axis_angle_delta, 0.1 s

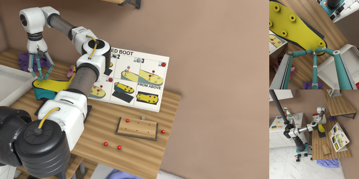R 539 176 184, 0 0 -100, -26 97 0, 13, tips 0 -12 198, 14 3 199, -9 10 199. Camera -238 -471 840, 78 19 -60, 29 -95 8

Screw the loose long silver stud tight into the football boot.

position: 0.0 0.1 0.1; rotation: 0.04 -0.03 -1.00 2.4; gripper: 2.1; thumb: 0.0 2.2 -0.9; index: -3.2 -0.5 -1.3; middle: 2.2 -2.6 -1.4
